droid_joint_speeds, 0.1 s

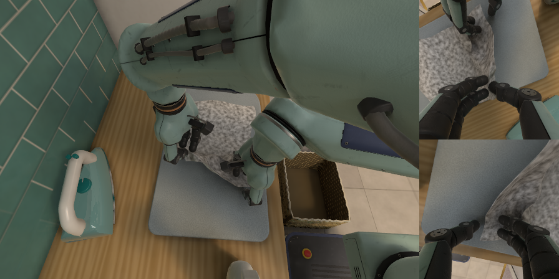R joints -73 87 -4 32 -27 86 35, 297 516 44, 3 13 -99, 98 20 5, 36, tips 0 -30 177, 15 28 178, -15 29 178. L joints 43 11 -10 96 -31 68 -87, 348 673 129, 0 0 -100, -94 35 0, 0, tips 0 11 174, 15 -10 176, -15 -11 177. Torso joints 530. Camera 97 571 604, 51 7 -86, 6 -100 -5

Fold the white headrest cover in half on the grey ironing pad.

[0.00, 0.00, 0.00, 0.00, 0.00, 0.00, 0.00, 0.76, 0.000, 0.012, 0.005, 0.000, 0.000, 0.000, 0.000, 0.000, 0.000, -0.05, 0.00, 0.02, -0.03, -0.04, 0.06, 0.05, 1.00, 0.000, 0.000, 0.000, 0.000, 0.000, 0.000, 0.000, 0.000, 0.000, 0.000]
